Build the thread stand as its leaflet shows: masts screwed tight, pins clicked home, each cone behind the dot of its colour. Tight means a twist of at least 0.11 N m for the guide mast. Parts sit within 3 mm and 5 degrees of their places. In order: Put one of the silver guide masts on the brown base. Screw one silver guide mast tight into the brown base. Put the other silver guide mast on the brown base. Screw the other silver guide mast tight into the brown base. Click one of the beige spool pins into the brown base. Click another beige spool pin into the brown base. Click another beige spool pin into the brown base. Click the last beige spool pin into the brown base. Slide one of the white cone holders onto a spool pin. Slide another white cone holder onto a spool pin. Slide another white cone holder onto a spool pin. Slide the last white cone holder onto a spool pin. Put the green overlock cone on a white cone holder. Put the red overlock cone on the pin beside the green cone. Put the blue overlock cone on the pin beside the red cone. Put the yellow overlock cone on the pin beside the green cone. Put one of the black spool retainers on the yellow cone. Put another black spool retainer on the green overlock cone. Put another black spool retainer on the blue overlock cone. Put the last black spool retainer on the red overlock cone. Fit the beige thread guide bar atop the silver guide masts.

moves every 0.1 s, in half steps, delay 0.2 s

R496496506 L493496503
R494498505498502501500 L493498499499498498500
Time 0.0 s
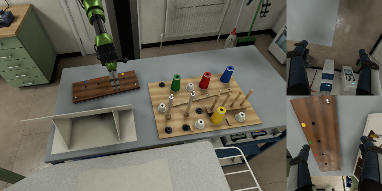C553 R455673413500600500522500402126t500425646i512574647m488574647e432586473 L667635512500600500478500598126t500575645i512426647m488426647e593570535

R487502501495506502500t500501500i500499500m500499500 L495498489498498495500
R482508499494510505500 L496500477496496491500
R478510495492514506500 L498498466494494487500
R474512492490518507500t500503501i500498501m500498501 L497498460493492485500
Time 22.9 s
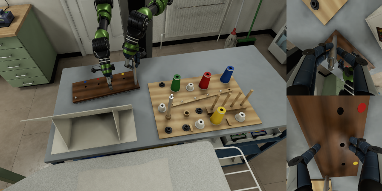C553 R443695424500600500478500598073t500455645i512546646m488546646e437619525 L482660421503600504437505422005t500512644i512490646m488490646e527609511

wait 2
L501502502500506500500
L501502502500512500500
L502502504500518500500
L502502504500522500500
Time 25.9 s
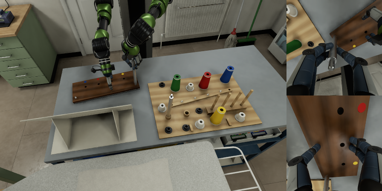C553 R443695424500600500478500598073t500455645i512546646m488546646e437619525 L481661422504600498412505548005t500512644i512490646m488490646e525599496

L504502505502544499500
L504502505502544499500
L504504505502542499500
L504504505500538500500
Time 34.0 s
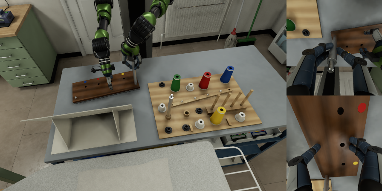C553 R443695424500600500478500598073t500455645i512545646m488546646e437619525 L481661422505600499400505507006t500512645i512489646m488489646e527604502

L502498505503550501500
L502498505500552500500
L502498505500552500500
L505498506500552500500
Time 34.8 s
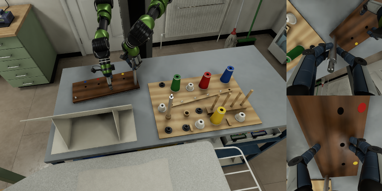C553 R443695424500600500478500598073t500455645i512545646m488546646e437619525 L481662422504600497423505564006t500512645i512489646m488489647e523597493

L506498504500552500500
L506498504500548500500
L506498504500534500500
hold
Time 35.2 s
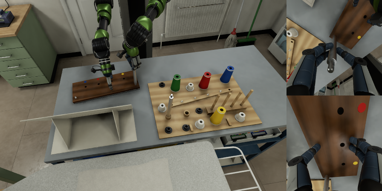C553 R443695424500600500478500598073t500455645i512545646m488546646e437619525 L481662422502600496442505581005t500512645i512490646m488489646e521594490

hold
hold
L504498505501500497500
hold
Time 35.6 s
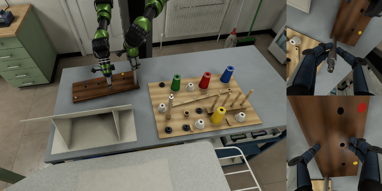C553 R443695424500600500478500598073t500455645i512545646m488546646e437619525 L481662422501600496452504588005t500512645i512490646m488489646e521593489

hold
hold
Lt500489495i500508496m500509496
Lt500501500i500501500m500501500
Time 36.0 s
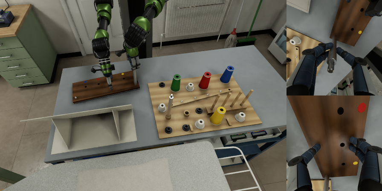C553 R443695424500600500478500598073t500455645i512545646m488546646e437619525 L481661422502600496452504588008t500513645i512488646m488488647e521592489

Lt500502500i500499500m500499500
Lt500503500i500498500m500498500
Lt500503500i500497500m500497500
Lt500508500i500493499m500491499
L503500501t500510500i500488499m500487499
Li500487500m500490500
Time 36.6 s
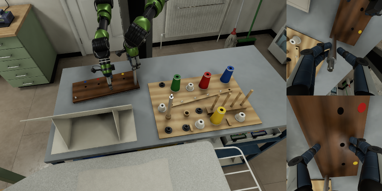C553 R443695424500600500478500598073t500455645i512545646m488546646e437619525 L482661423502600496452504588016t500517645i512484646m488484647e521592489

Lt500505500i500493500
Li500499500
L501498502500490500500i500501500
L501498502500476500500
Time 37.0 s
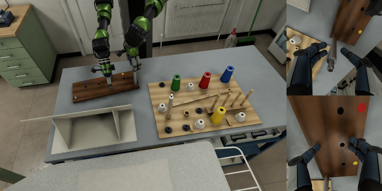C553 R443695424500600500478500598073t500455645i512545646m488546646e437619525 L482661423503600496452504588034t500526645i512474646m488475647e521592489

L501500502500460500500
L501500502498452501500
L501500502498450501500
L500500500498450501500
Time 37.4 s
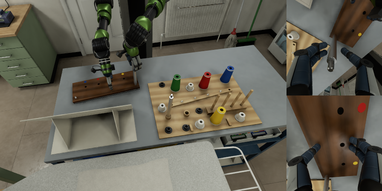C553 R443695424500600500478500598073t500455645i512545646m488546646e437619525 L482661422504600497434505575034t500526645i512474646m488475647e522595491

L498500501500450500500
L500500500500448500500
L500500500501448502500
L500498500499448503500
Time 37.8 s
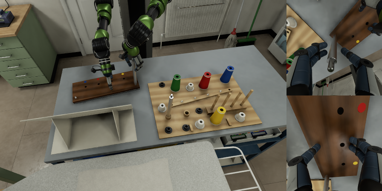C553 R443695424500600500478500598073t500455645i512545646m488546646e437619525 L481662422505600498415505553034t500526645i512474646m488475647e524598495

L500498500498450501500
L500498500500450500500
L501500502500450500500
L503500501500448500500
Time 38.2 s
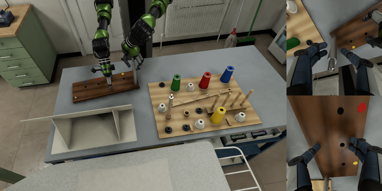C553 R443695424500600500478500598073t500455645i512545646m488546646e437619525 L481661422505600499404505526034t500526645i512474646m488475647e526602499

L503500501498448501500
L502498499500448500500
L500498500500450500500
L500498500500450500500
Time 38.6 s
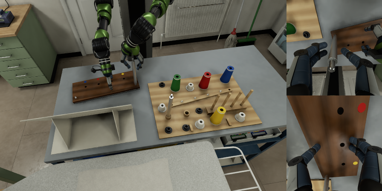C553 R443695424500600500478500598073t500455645i512545646m488546646e437619525 L482661422505600501400505496034t500526645i512474646m488475647e527604503

L500498500498450501500
L501500502497450499500
L500500500499448498500
L500500500500448500500
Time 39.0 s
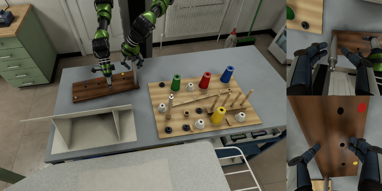C553 R443695424500600500478500598073t500455645i512545646m488546646e437619525 L481661422504600502404505471034t500526645i512474646m488475647e528607506

L502500499500448500500
L502500499500450500500
L502498499499450498500
L502498499498450501500
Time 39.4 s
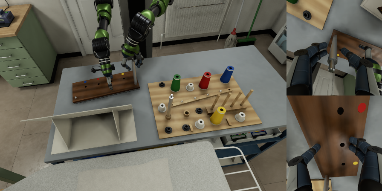C553 R443695424500600500478500598073t500455645i512545646m488546646e437619525 L482662422504600504417505444034t500526645i512474646m488475647e528608509

L500500500498458501500
L501500502498474501500
hold
hold
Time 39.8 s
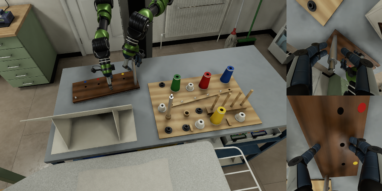C553 R443695424500600500478500598073t500455645i512545646m488546646e437619525 L481661422503600504434505425034t500526645i512474646m488475647e527609511

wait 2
Lt500496501i500504501m500505500
hold
Lt500496500i500504500m500505500
Lt500494500i500506500m500505500
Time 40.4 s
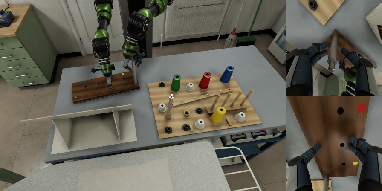C553 R443695424500600500478500598073t500455645i512545646m488546646e437619525 L481661422503600504434505425029t500523646i512477647m488478647e527609511

Lt500494500i500506500m500505500
Lt500495500i500505500m500505500
Lt500494500i500506500m500505500
Lt500494500i500506500m500505500
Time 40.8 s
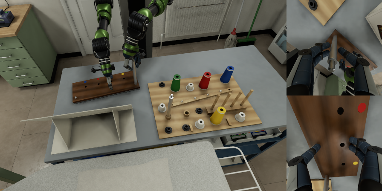C553 R443695424500600500478500598073t500455645i512545646m488546646e437619525 L481661422503600504434505425017t500517646i512483647m488483647e527609511

Lt500494500i500506500m500505500
Lt500500499i500506500m500505500
L503500501500508500500i500501499m500506500
L501500502500524500500t500489495i500508496m500506497
